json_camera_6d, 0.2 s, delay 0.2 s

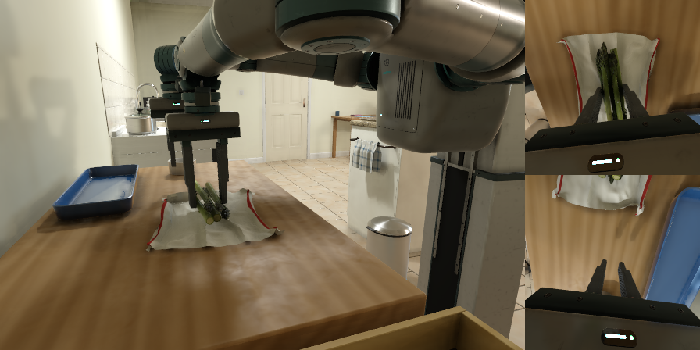R -221 -37 842, 2 97 24, -95 9 -29, 28. L -107 46 610, 2 97 24, -93 10 -34, 48. Base. Camera 235, -2 -97 -24
{"right": {"position": [-0.221, -0.037, 0.842], "rotation": [0.304, 0.224, -0.926, -0.953, 0.092, -0.290], "gripper": 0.028}, "left": {"position": [-0.107, 0.046, 0.610], "rotation": [0.357, 0.216, -0.909, -0.934, 0.105, -0.342], "gripper": 0.048}, "base": [0.000, 0.000, 0.000]}

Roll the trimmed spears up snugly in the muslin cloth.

{"right": {"position": [-0.221, -0.037, 0.842], "rotation": [0.304, 0.224, -0.926, -0.953, 0.092, -0.290], "gripper": 0.028}, "left": {"position": [-0.097, 0.052, 0.579], "rotation": [0.585, 0.183, -0.790, -0.811, 0.159, -0.563], "gripper": 0.046}, "base": [0.000, 0.000, 0.000]}
